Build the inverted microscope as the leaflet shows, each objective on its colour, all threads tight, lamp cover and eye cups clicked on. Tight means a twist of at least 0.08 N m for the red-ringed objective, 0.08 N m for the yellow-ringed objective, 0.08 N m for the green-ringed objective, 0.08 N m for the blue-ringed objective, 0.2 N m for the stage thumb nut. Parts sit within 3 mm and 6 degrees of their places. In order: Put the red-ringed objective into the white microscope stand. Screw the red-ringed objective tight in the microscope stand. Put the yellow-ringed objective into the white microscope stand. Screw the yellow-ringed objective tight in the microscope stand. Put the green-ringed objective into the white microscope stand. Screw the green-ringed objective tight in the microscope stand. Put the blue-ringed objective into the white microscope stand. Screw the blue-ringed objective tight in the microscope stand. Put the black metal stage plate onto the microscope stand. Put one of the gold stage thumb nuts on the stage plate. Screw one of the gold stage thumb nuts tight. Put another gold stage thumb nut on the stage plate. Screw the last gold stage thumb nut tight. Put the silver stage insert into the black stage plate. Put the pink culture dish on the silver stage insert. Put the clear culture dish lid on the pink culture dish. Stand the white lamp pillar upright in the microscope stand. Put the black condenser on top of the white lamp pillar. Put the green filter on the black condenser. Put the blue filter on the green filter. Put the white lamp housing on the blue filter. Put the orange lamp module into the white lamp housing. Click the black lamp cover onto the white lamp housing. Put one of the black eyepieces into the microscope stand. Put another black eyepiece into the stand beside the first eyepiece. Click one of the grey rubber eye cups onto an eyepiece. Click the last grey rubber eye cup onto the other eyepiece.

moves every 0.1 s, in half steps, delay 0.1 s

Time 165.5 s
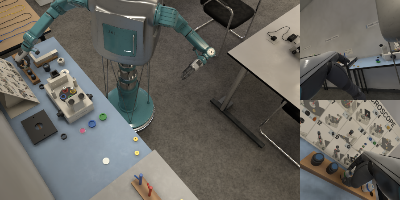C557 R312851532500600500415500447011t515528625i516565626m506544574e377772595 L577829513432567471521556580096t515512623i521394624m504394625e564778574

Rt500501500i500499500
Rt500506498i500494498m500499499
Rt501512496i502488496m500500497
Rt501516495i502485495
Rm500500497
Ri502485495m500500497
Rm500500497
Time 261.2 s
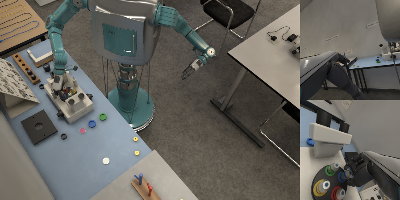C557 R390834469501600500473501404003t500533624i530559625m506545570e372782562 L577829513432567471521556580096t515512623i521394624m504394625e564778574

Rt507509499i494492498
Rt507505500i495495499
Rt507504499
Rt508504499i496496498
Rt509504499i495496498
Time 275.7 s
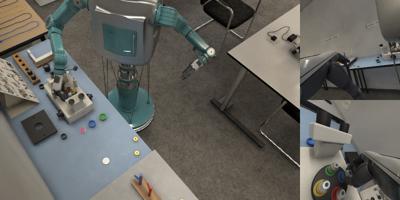C557 R390835469501600500473501404008t512530624i518563625m506545570e372783562 L577829513432567471521556580096t515512623i521394624m504394625e564778574

Rt507508498
Rt503498500i498501500
Rt502496500i499504500
Rt500496500i500504500
Rt494498500i506502500
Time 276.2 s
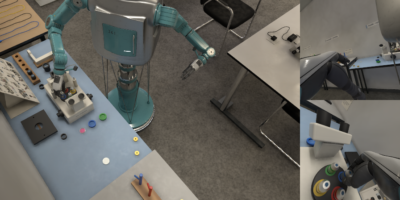C557 R390835469501600500473501404013t516527624i515566625m507545570e372782562 L577829513432567471521556580096t515512623i521394624m504394625e564778574

Rt487502500i512498500
Rt484506500i514494500
Rt489508499i510492499
Rt497509499i503492499
Rt504509499i497491498
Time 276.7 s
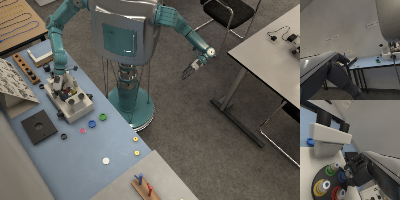C557 R390835469501600500473501404004t500533624i530560625m506545570e372783562 L577829513432567471521556580096t515512623i521394624m504394625e564778575

Rt507509499i495491498
Rt507505500i495494499
Ri496495499
Rt508504499i495496498
Rt509504499i495496498
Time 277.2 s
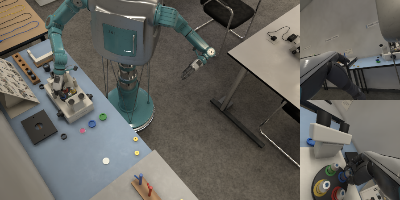C557 R390835469501600500473501404002t503535624i527559625m506545570e372783562 L577829513432567471521556580096t515512623i521394624m504394625e564778575

Rt510504498i494496497
Rt511505498i494495497
Rt510506498i493494498
Rt509507498
Rt507508498
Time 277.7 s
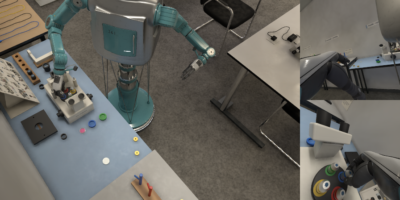C557 R390835469501600500473501404009t513530624i517563625m506545570e372783562 L577829513432567471521556580096t515512623i521394624m504394625e564778574

Rt504500500i499500500
Rt502497500i499504500
Rt501496499
Rt496497499i503503499
Rt489500500i509499500
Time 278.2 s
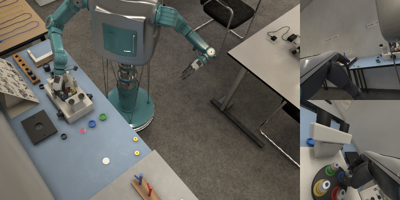C557 R390835469501600500473501404014t515526624i516567625m507545570e372783562 L577829513432567471521556580096t515512623i521394624m504394625e564778575

Rt485505500i514495500
Rt486507500i513493500
Rt494508500i506493499
Rt502509500i499492499
Rt507510499i495491498
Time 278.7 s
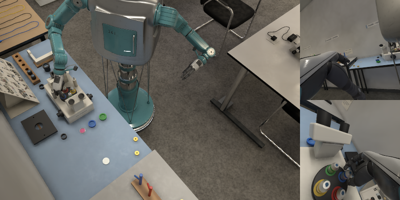C557 R390835469501600500473501404004t500533624i530560625m506545570e372783562 L577829513432567471521556580096t515512623i521394624m504394625e564778575

Rt508506500i495493499
hold
Rt507504499i495495498
Rt508504499i495496498
Rt509504498i494496497
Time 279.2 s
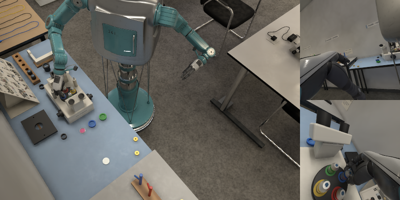C557 R390835469501600500473501404003t504533624i525560626m506545570e372783562 L577829513432567471521556580096t515512623i521394624m504394625e564778574

Rt511505498i494495497
Rt511506498i494495498
Rt510507498i494493498
Rt509508498
Rt505500500i498500500
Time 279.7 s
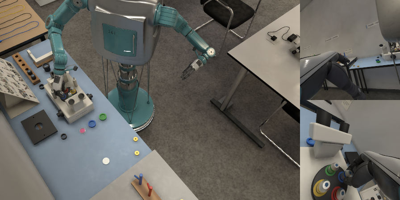C557 R390835469501600500473501404009t514530624i516564625m507545569e372783562 L577829513432567471521556580096t515512623i521394624m504394625e564778574

Rt502498500i499502500
Rt501496499i499504499
Rt498497499i501503499
Rt492499499i507501499
Rt487503500i513497500
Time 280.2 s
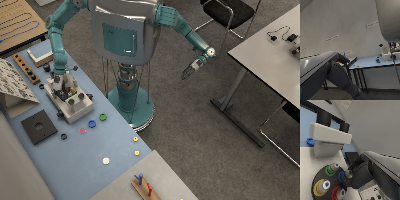C557 R390835469501600500473501404015t515526624i515567625m507545570e372783562 L577829513432567471521556580096t515512623i521394624m504394625e564778575

Rt485507500i514493500
Rt490508500i509493500
Rt498508500i502492500
Rt505509500i496491499
Rt507509499i494491498
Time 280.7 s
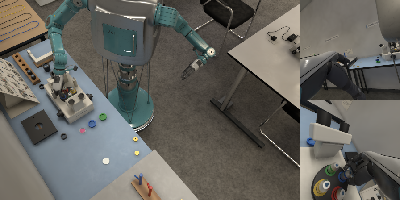C557 R390835469501600500473501404001t501535624i529558625m506545570e372783562 L577829513432567471521556580096t515512623i521394624m504394625e564778574

Rt507505500i495495498
Rt507504499
Rt509503499i496496498
Rt509504499i495496498
Rt510504499i494496498
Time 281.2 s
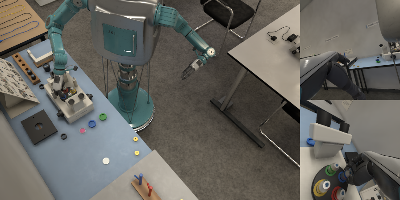C557 R390835469501600500473501404003t504534624i526560625m506545570e372783562 L577829513432567471521556580096t515512623i521394624m504394625e564778575

Rt510505498i493495497
Rt511506498i494494498
Rt510507498
Rt509508498
Rt506499500i498501500
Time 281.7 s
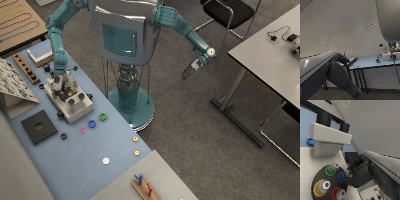C557 R390835469501600500473501404009t512530624i517564626m506545570e372782562 L577829513432567471521556580096t515512623i521394624m504394625e564778574

Rt505496500i498504500
Rt503496500
Rt496498499i504502499
Rt488501500i510499500
Rt484506500i514495500
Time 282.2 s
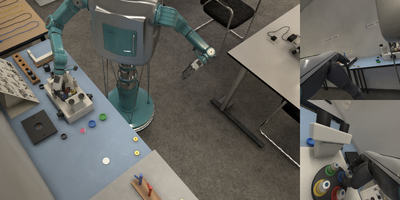C557 R390835469501600500473501404014t512526624i519567625m507545570e372782562 L577829513432567471521556580096t515512623i521394624m504394625e564778574

Rt487508500i511493500
Rt495508499i505492499
Rt503509499i498491498
Rt507509499i495491498
Rt508505500i496494499
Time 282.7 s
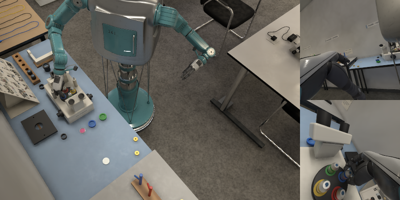C557 R390835469501600500473501404001t501536624i528558625m506545570e372783562 L577829513432567471521556580096t515512623i521394624m504394625e564778574

Ri496495499
Rt508504499i496496498
Rt508503499i495496498
Rt509503499i494496498
Rt510504499i493496498
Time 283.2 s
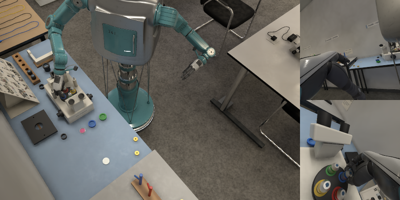C557 R390835469501600500473501404003t504534624i525559625m506545570e372783562 L577829513432567471521556580096t515512623i521394624m504394625e564778575

Rt511505499i493495498
Rt512506498
Rt512507498i497493498
Rt508506498i499493498
Rt507502500i499498499
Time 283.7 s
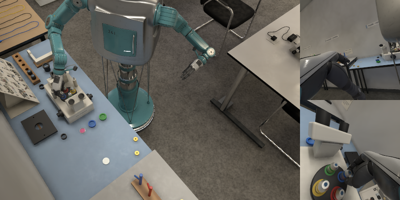C557 R389835469501600500473501404008t510531623i516563625m506545570e372782562 L577829513432567471521556580096t515512623i521394624m504394625e564778574

Rt507496500i499503499
Rt507495500i499505499
Rt504496500
hold
Rt499499500
hold
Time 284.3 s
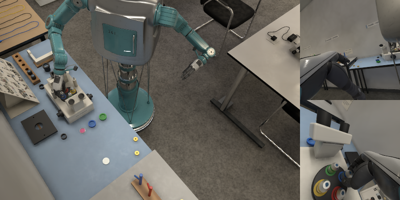C557 R390835469501600500473501404016t516526624i515568625m507545570e372783562 L577829513432567471521556580096t515512623i521394624m504394625e564778575

Rm500500501
Rt499500501i500500501m500500502
hold
Ri500500501m500499504
R498500499t500505500i500495500
R499500497499500502500t500506500i500494500
Rt500506500i500494500
Rt500500499i501494500
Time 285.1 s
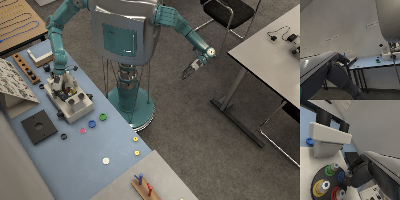C557 R390835469500600500473500404011t515528625i515565626m507544574e372783562 L577829513432567471521556580096t515512623i521394624m504394625e564778574

R498498499t501505499i501495499
R498500499t501514496i502487496m500500498
Rt502523493i503480492m500500497
Rt502526491i503478491
Ri504478491m500500497
R500500500500504500500t503526491m500500497
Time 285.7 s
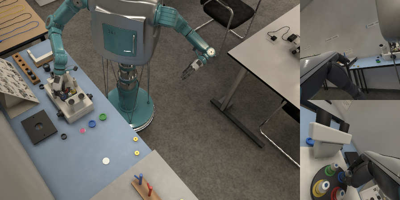C557 R389835469500600500473500404008t515529624i515562625m507544571e372783562 L577829513432567471521556580096t515512623i521394624m504394625e564778575

R500500500500514500500m500500497
R500500500500522500500m500500497
R500500500500524500500
R500500500500526500500t504525491m500500497
R500500500500526500500
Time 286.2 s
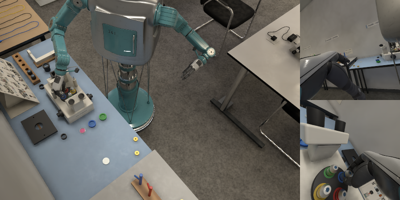C557 R389835469501600500456500410008t513530624i516562625m507544567e378787562 L577829513432567471521556580096t515512623i521394624m504394625e564778575

R500500500500520500500t506525491m500500497
R500500500500510500500
Rt509525491m500501498
hold
hold
R500500500500514500500
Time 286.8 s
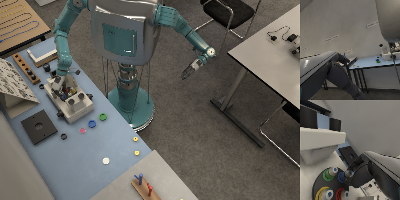C557 R389835469501600500448500414008t512530624i517562625m507545563e380789561 L577829513432567471521556580096t515512623i521394624m504394625e564778574

R499500502500524500500
R500498500502518501500
R500500500502508501500t510525491m500500499
hold
hold
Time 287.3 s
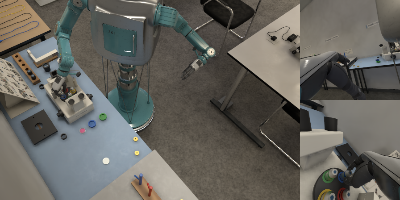C557 R389835469501600500439500421008t512530624i517562625m507545563e384791559 L577829513432567471521556580096t515512623i521394624m504394625e564778574

Rt506513497i501489497
Rt499500500i500499500m500500501
Rt500499500i500501500
Rt500498500i500501500
Rt501498500i500502500
Rt501498500i500502500
Rt502494500i500507500m500499504
Rt502496500i499506500m500500506
Rt503497500m500500506
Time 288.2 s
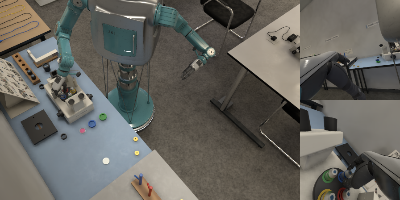C557 R389835469501600500438501421018t513523624i517569626m507544567e384791559 L577829513432567471521556580096t515512623i521394624m504394625e564778574

Rm499500506
Rm499499505
hold
Ri499500499m500500502
hold
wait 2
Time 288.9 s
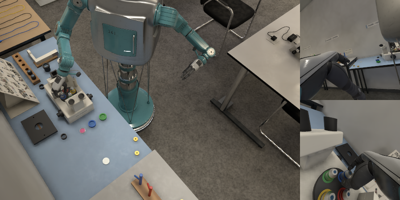C557 R389835469501600500439501421020t515523624i515571625m506544574e384791559 L577829513432567471521556580096t515512623i521394624m504394625e564778574

hold
R500484500
R500470500
R501464498
R498466493
R489468475500504500500
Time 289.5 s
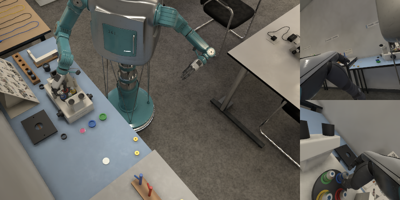C557 R390829469501600500438501421020t515522624i515571625m506544574e383791558 L577829513432567471521556580096t515512623i521394624m504394625e564778574

R481472451500508500500
R466484431500510500500
R454500419500512500500
R443518419500514500500
R442534423500514500500e506488432
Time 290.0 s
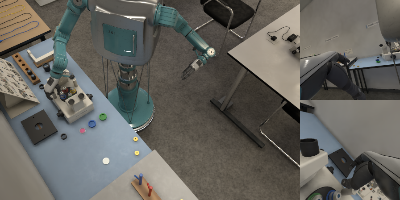C557 R381825453501600501432501427020t515522624i515571625m506544574e384790541 L577829513432567471521556580096t515512623i521394624m504394625e564778574

R444550428499514502500e511488436
R451562433497514501500e519488437
R466570440497512501500
R479570451497510501500
R489560469497508501500
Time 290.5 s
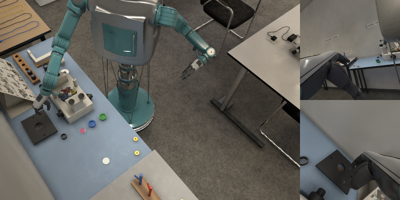C557 R369840435501600501424501435020t515522624i515571625m506544574e390786523 L577829513432567471521556580096t515512623i521394624m504394625e564778575

R496546486
R499526497
hold
R500502500
hold
